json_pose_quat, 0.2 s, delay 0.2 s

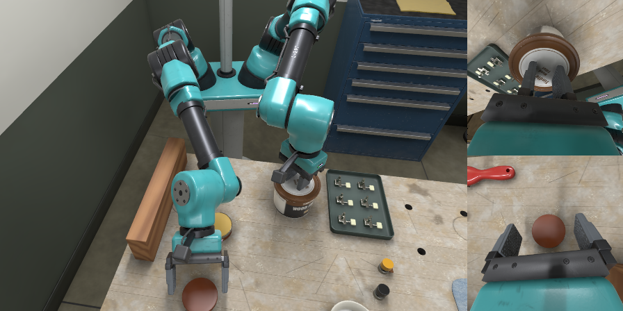R 975 -121 61, 71 -3 -70, -4 -100 0, 94. L 752 124 105, 1 0 -100, -82 -57 -1, 30. Camera 1227 -76 694, -69 6 -72, 8 100 1
{"right": {"position": [0.975, -0.121, 0.061], "rotation": [0.009, 0.922, -0.019, 0.386], "gripper": 0.094}, "left": {"position": [0.752, 0.124, 0.105], "rotation": [0.003, -0.887, 0.461, -0.005], "gripper": 0.030}}

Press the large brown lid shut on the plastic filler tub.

{"right": {"position": [0.978, -0.122, 0.047], "rotation": [0.009, 0.922, -0.020, 0.386]}, "left": {"position": [0.752, 0.124, 0.094]}}
